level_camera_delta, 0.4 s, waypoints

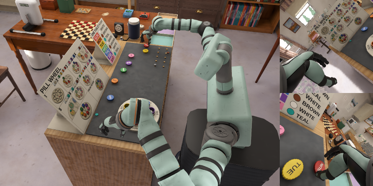R 50 836 1320, 0 100 0, -71 0 71, 45, tips 13 10 104, 17 68 105, 4 68 105. L -89 671 446, 0 100 0, 96 0 -29, 45, tips 13 -11 105, 18 -69 106, 3 -68 105. Camera 881, 1 72 70, 100 -1 0

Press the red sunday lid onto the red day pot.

R500502498500500500501t500500500i500500500m500499500 L500500500500500500501t500501500i500500500m500500501
